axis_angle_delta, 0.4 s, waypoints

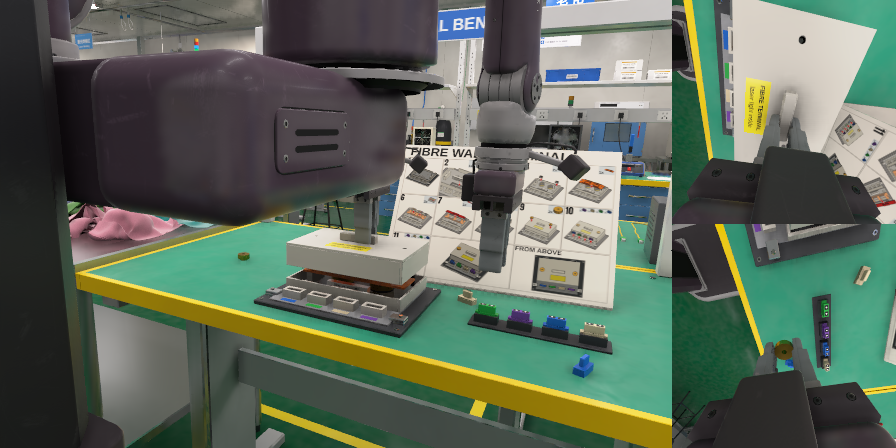R 385 -251 131, 0 0 -100, 100 -1 0, 25. L 490 -16 114, 0 0 -100, 100 0 0, 16. Base. Camera -259 -345 308, 87 45 -21, 46 -89 2

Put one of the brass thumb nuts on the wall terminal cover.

right position: 0.0 0.0 0.0; gripper: 1.5
left position: -0.1 0.1 -0.7; rotation: 0.91 -0.38 -0.12 0.1; gripper: 0.0
base: 0.0 0.0 0.0
